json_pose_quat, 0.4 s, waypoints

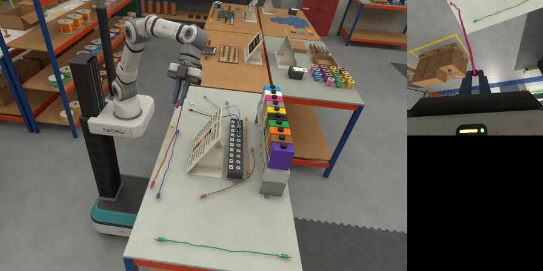R 447 -481 570, -15 -58 -80, 97 -25 0, 13. Base. Camera 599 -1275 1066, -5 78 -62, 99 12 7
{"arm": {"position": [0.447, -0.481, 0.570], "rotation": [0.194, 0.750, 0.581, -0.251], "gripper": 0.013}, "base": [0.000, 0.000, 0.000]}

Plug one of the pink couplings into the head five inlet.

{"arm": {"gripper": 0.000}}
